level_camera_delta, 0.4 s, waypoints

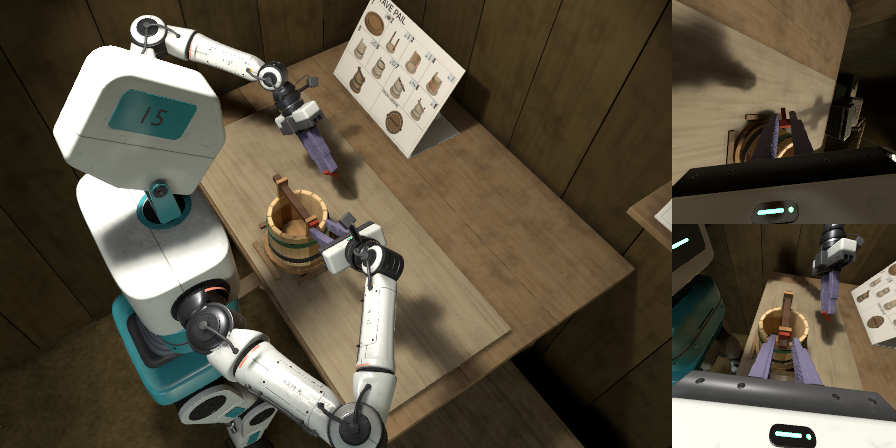R -27 1073 701, -44 59 68, 84 0 55, 30. L -17 1133 930, 50 72 -48, 61 -69 -40, 21. Base. Camera 1299, 0 83 56, 100 0 0

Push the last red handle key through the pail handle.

R500500500 L448470495473467530479 B500500500
